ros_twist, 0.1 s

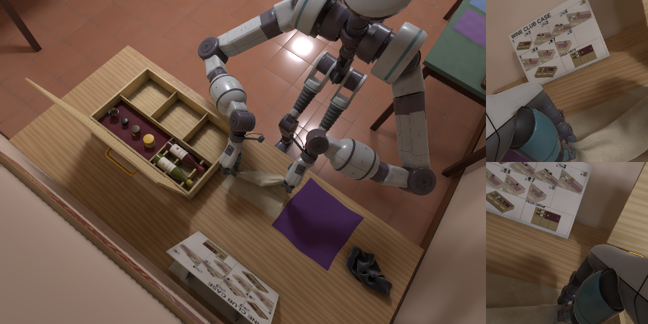R 698 -95 887, 2 24 -97, 100 -9 -1, 0, tips 21 45 154, 30 63 155, 5 59 154. L 612 123 916, 6 -7 -100, -97 -24 -5, 0, tips 21 -46 154, 29 -63 155, 6 -57 153. Base. Camera 1156 166 2197, -36 -18 -91, -59 80 8

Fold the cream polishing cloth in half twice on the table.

right_twist: {linear: {x: 0.000, y: 0.000, z: 0.000}, angular: {x: 0.00, y: 0.00, z: 0.00}}
right_gripper: {position: 0.000}
right_thumb: {thumb_x: 0.000, thumb_y: 0.000, thumb_z: 0.000}
right_index: {index_x: 0.000, index_y: 0.000, index_z: 0.000}
right_middle: {middle_x: 0.000, middle_y: 0.000, middle_z: 0.000}
left_twist: {linear: {x: 0.069, y: 0.026, z: -0.002}, angular: {x: -0.08, y: 0.01, z: -0.25}}
left_gripper: {position: 0.000}
left_thumb: {thumb_x: 0.000, thumb_y: 0.000, thumb_z: 0.000}
left_index: {index_x: 0.000, index_y: 0.000, index_z: 0.000}
left_middle: {middle_x: 0.000, middle_y: 0.000, middle_z: 0.000}
cmd_vel: {linear: {x: 0.000, y: 0.000}, angular: {z: 0.00}}
